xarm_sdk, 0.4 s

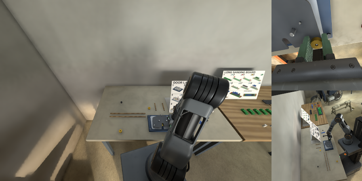R 279 -220 927, 0 0 -100, -31 -95 0, 24. Base. Camera 20 146 1615, 71 -19 -68, -26 -97 0
arm.set_servo_cartesian([279.4, -220.2, 926.7, 180.0, 0.2, -18.3])
arm.set_gripper_position(217)
base.move(0.0, 0.0, 0.0)

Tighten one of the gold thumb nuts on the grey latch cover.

arm.set_servo_cartesian([280.0, -221.4, 927.6, 180.3, -0.1, -60.9])
arm.set_gripper_position(5)
base.move(0.1, 0.0, 0.0)
